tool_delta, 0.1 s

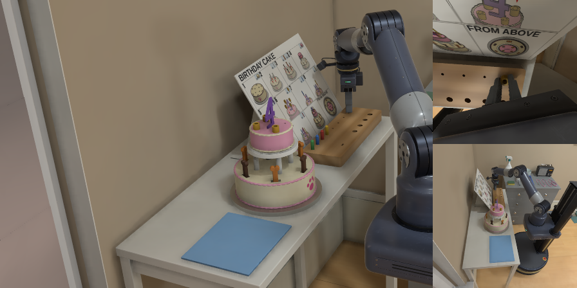R 334 851 2060, 0 100 0, 16 0 99, 16. Base. Camera 1740, -4 41 91, 99 11 0

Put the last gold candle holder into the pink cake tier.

R501500490500500500498
